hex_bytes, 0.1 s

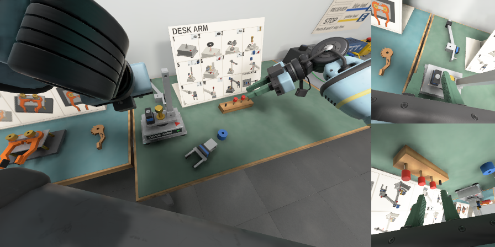R 252 303 395, -69 71 16, -21 1 -98, 30. L -141 207 254, -21 75 63, 94 -2 34, 34. Base. Head 11 52. Camera 398, 0 79 62, 100 0 0

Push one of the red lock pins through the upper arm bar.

800800800800800800BA28986FE88A82F7B47C7AFC800800800800800
